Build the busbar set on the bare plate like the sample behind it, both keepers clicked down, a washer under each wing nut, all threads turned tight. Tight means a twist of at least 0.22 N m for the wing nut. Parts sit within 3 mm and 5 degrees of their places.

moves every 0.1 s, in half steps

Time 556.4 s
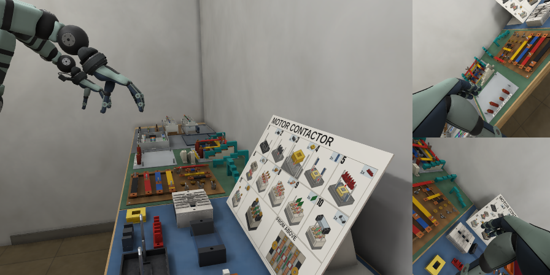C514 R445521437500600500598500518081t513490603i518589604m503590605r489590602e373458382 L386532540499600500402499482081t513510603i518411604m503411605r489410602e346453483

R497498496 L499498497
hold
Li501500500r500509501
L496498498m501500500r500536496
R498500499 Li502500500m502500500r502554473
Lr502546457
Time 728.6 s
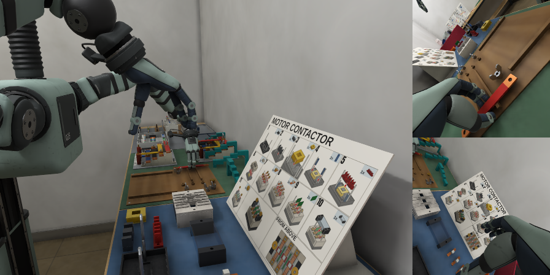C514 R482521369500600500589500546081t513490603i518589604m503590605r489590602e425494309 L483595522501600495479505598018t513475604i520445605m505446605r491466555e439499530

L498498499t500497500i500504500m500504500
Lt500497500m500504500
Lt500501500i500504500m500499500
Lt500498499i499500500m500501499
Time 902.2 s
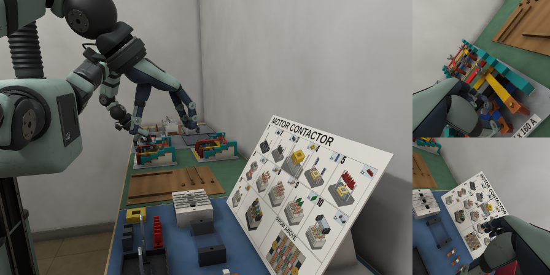C514 R482521369500600500589500546081t513490603i518589604m503590605r489590602e425494309 L427584553499600500402499479032t513491604i511430605m505463563r491466555e413476536

L455498483i501499500
L452500504i502502500
L461500526i501505500
L478500543i500507500
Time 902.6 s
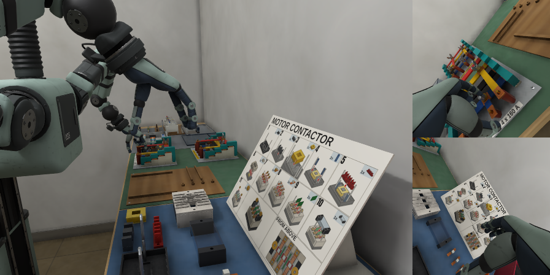C514 R482521369500600500589500546081t513490603i518589604m503590605r489590602e425494309 L420584553500600499402500480035t513491604i514424605m505463563r491466555e408477539

L503500546i499509500
L525500541
L540500519i498503500
L545500495
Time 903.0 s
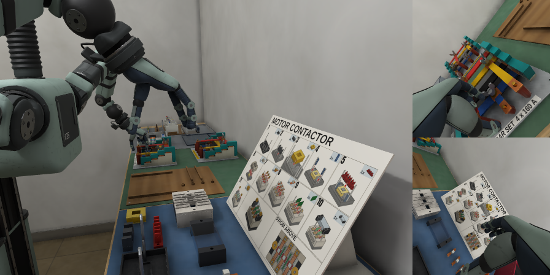C514 R482521369500600500589500546081t513490603i518589604m503590605r489590602e425494309 L423584560499600499402499479029t513491604i513436605m505463563r491466555e410477538

L535498472i499496501
L518498458i499494501
L493498455i500493501
L470500461
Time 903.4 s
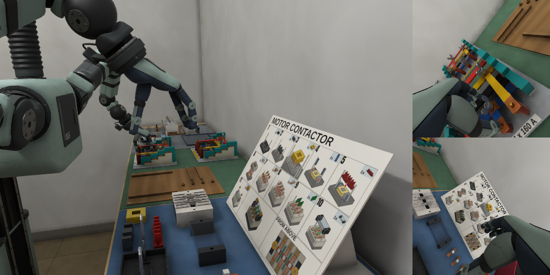C514 R482521369500600500589500546081t513490603i518589604m503590605r489590602e425494309 L427584554499600500402499479032t513491604i511430606m505463563r491466555e413476536

L454500480i501498500
L450500503i502502500
L461500526i502505500
L478500543i501508500
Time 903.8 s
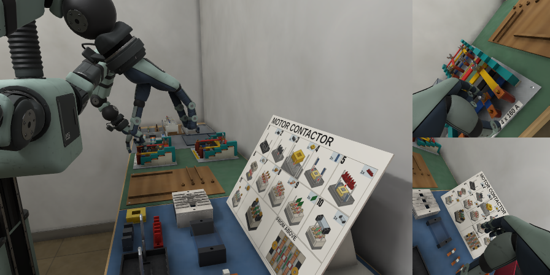C514 R482521369500600500589500546081t513490603i518589604m503590605r489590602e425494309 L420584553500600499402500480035t513491604i514424605m505463563r491466555e408477539

L503500546i499509500
L523500540i498508500
L541500517i498503500
L546500495i498499500
